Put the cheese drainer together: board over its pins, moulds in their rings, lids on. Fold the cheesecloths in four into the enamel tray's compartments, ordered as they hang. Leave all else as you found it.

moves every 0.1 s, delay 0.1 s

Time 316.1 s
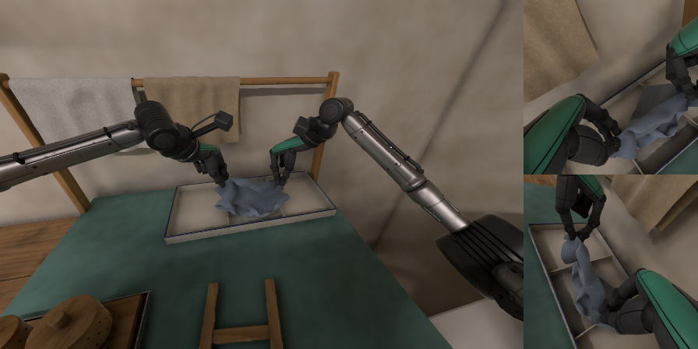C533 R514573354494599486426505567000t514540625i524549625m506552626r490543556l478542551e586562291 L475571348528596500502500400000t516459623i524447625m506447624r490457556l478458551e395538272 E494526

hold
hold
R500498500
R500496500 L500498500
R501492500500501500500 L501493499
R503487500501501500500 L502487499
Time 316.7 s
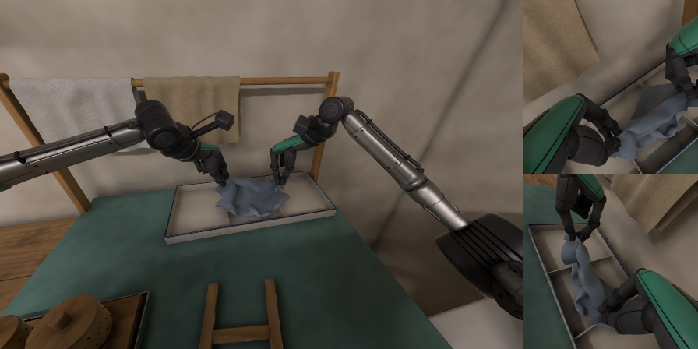C533 R514572354494599486426505567000t514540625i524549625m506552626r490543556l478542551e585562291 L475570349528596500502500400000t516459623i524447625m506447624r490457556l478458551e395538272 E494526

R505479501501502501500 L504480498500499499500e502489502
R507472501501502501500e503486503 L505474498500498499500
R508467500501503501500 L505470497500498499500
R509463499502503501500 L506466497500498499500
R509465499501503501500 L506466497500498499500
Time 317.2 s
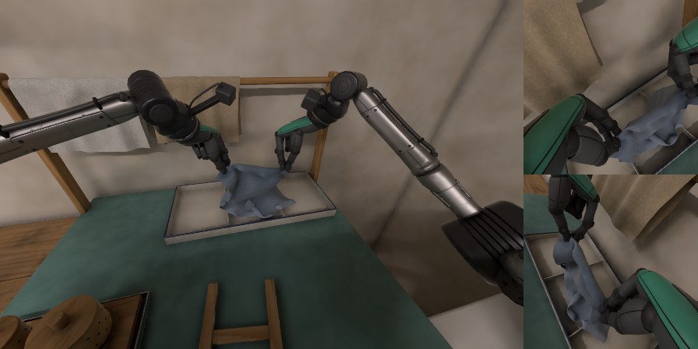C533 R516560354493599488428503570000t514540625i524549625m506552625r490543556l478542551e586557292 L477558348529596501505500400000t516459623i524447625m506447624r490457556l478458551e396532273 E494526

R510464499501503501500 L507465497500498499500
R509464499501503501500 L507465497501498499500
R508464498502502502500 L507466496501498499500
R508463497503502502500 L506465494502498499500
R508464496503502502500 L506464492502499499500
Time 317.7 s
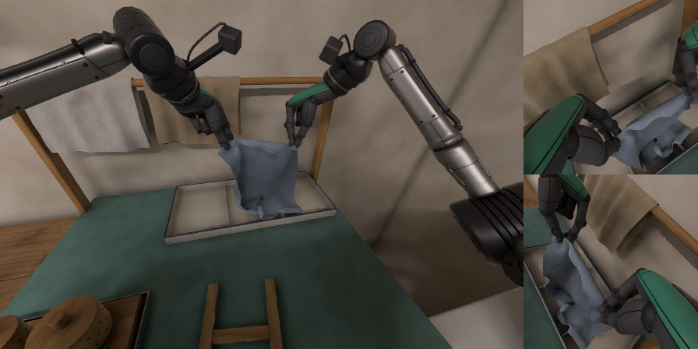C533 R521542354489599491431499573000t515540625i524549625m506552625r490543556l478542551e586549294 L481541346531595503508501400000t516459623i524447625m506447624r490457556l478458551e400526275 E494526

R509464495503501503500 L506464492502499499500
R508464494503501503500 L507465492502499499500e507482499
R509464494503501503500 L508465492503499499500
R509464494503501503500 L508465493503499499500
R508466494503501503500 L507467493503499499500
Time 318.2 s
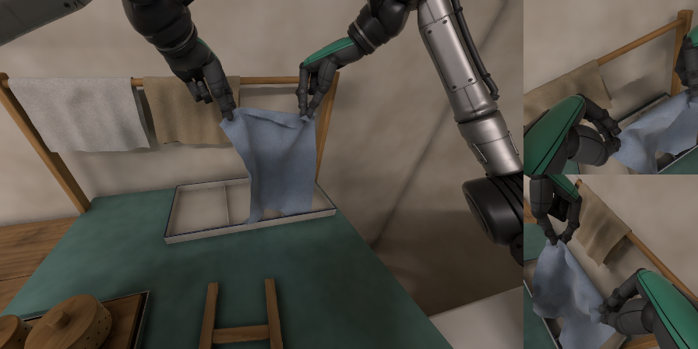C533 R525524351485599497433492574000t515540625i524549625m506552625r490543556l478542551e587541294 L484523342532594508510505401000t516459623i524447625m506447624r490457556l478458551e403517275 E494526

R507468495503501502500 L506471493502499500500
R505475496502501502500 L505476494502499500500
R504482497 L504482496
R502490499501500501500 L502489498501500499500
R501494500 L501495499
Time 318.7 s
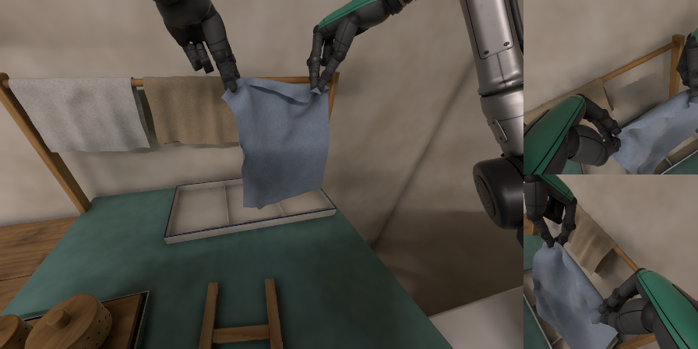C533 R528511350481598501435487575000t515540625i524549625m506552625r490543556l478542551e586534295 L487511340532594511512508401000t516459623i524447625m506447624r490457556l478458551e408511275 E494526

hold
hold
L500499499
hold
hold
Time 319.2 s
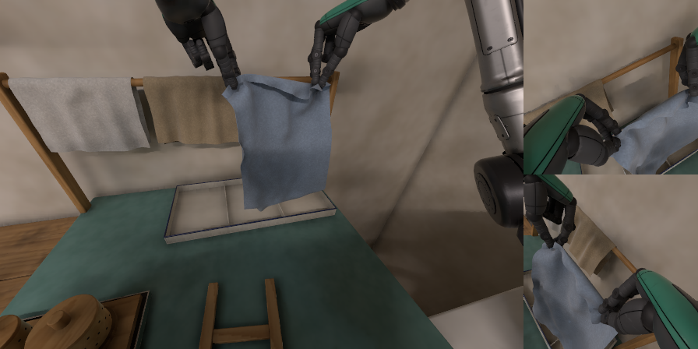C533 R528510350481598501435486574000t515540625i524549625m506552625r490543556l478542551e586534295 L487510340533594512511508401000t516459623i524447625m506447624r490457556l478458551e408511275 E494526

hold
hold
hold
hold
hold
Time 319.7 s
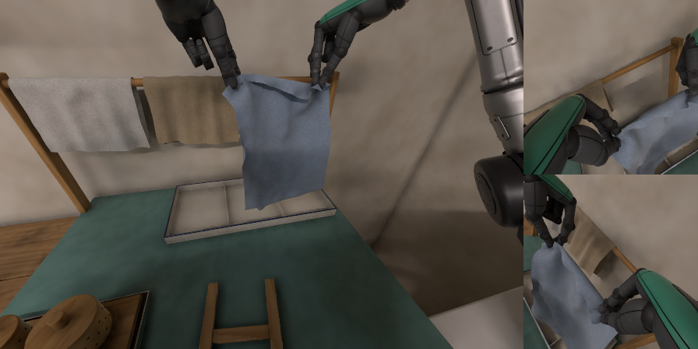C533 R528510350481598501435486574000t515540625i524549625m506552625r490543556l478542551e586534295 L487510340533594512511508401000t516459623i524447625m506447624r490457556l478458551e408511275 E494526

hold
hold
hold
hold
hold
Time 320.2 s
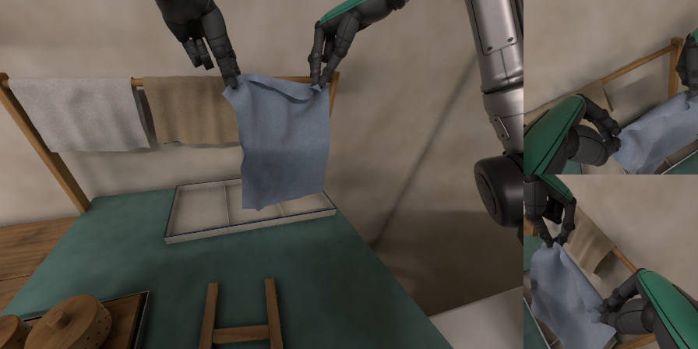C533 R528510350481598501435486575000t515540625i524549625m506552625r490543556l478542551e586534295 L487510340533594512511508401000t516459623i524447625m506447624r490457556l478458551e408511275 E494526

hold
hold
hold
hold
hold
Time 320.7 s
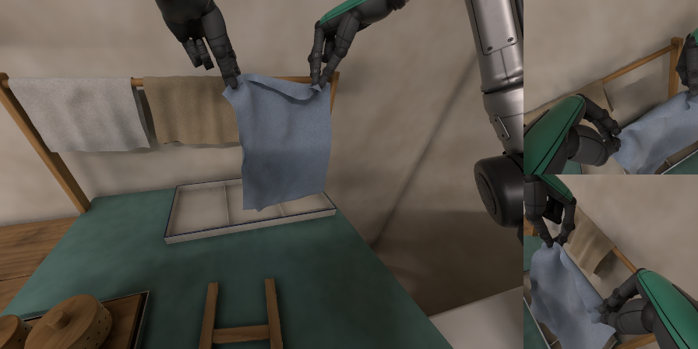C533 R528510350481598501435486575000t515540625i524549625m506552625r490543556l478542551e586534295 L487510340533594512511508401000t516459623i524447625m506447624r490457556l478458551e408511275 E494526

hold
hold
hold
hold
hold
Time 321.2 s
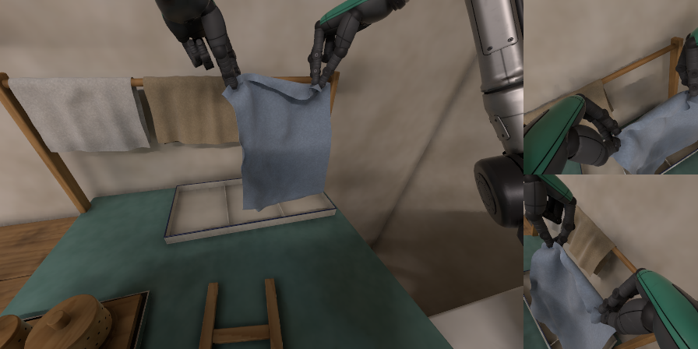C533 R528510350481598501435486575000t515540625i524549625m506552625r490543556l478542551e586534295 L487510340533594512511508401000t516459623i524447625m506447624r490457556l478458551e408511275 E494526

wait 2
R501500499
R503500499 L502500500
R506501499 L505501499500500501500
R510502498499501500500 L510502499499499502500
R517504497498501500500 L515504499499499504500
R523506497498501500500e516504492 L521505499498500504500e518490505
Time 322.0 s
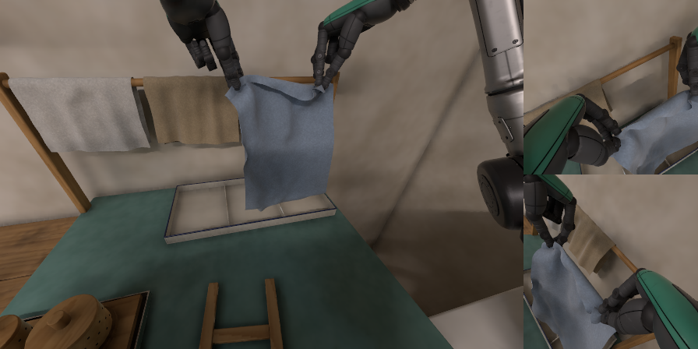C533 R530511349481598501435487575000t515540625i524549625m506552625r490543556l478542551e587534294 L489511339532594511512508401000t516459623i524447625m506447624r490457556l478458551e410510276 E494526

R528508497498501500500 L525507499498500505500
R530508496497501500500 L527508499498499505500
R530507496497501501500 L527508498498499506500
R528508496497501501500 L526508498498499505500
R524510496497501500500 L522509498498500504500
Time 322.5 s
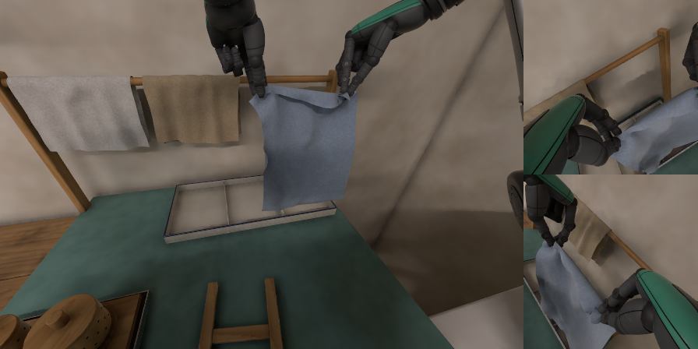C533 R543514347480598497437489577000t515540625i524549625m506552625r490543556l478542551e595537290 L500514339523597508512505401000t516459623i524447625m506447624r490457556l478458551e421506279 E494526

R520513497497501499500 L518512498498500504500
R514515498497501499500 L513515499499500503500
R510518499497501499500 L510518500500500502500
R507518500 L506519502500500502500
R505518502498501499500 L505518503
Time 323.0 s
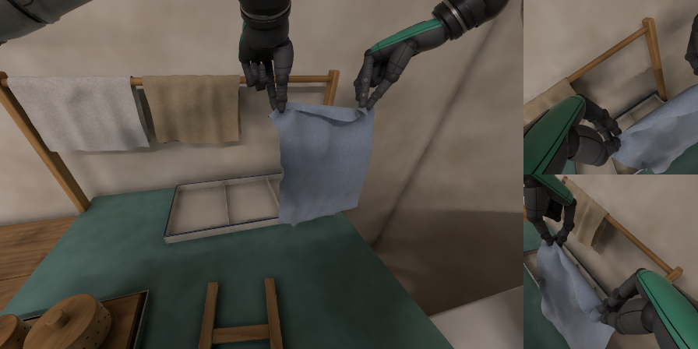C533 R553521346480598493438493578000t515540625i524549625m506552625r490543556l478542551e601541286 L509521338517598506512504401000t516459623i524447625m506447624r490457556l478458551e429506282 E494526

R503516506 L504515506500500501500
R501514511 L502512509
R498510516 L498510514501500501500e502502502
R496506520501500501500 L495507518e501501501
R495504523502500502500 L494505521502500500500
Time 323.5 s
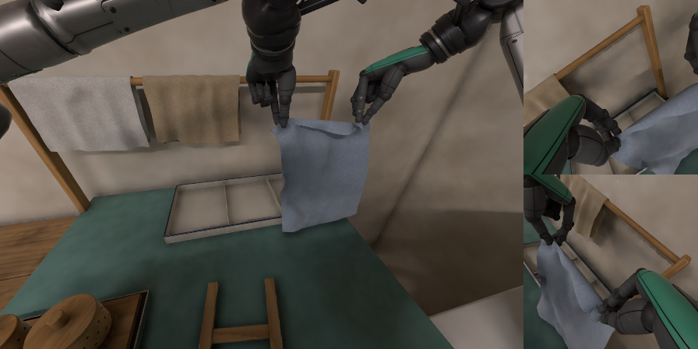C533 R554529350481598491438495579000t515540625i524549625m506552625r490543556l478542551e601545285 L510529342515599506512504401000t516459623i524447625m506447624r490457556l478458551e430509283 E494526

R494505524502500502500 L494505522502500500500
R495505524503501502500 L495506522503500500500
R496508522503501502500 L496509520503500500500
R496512520504501502500 L496512519503499500500
R496515519504501502500 L496513517503500501500
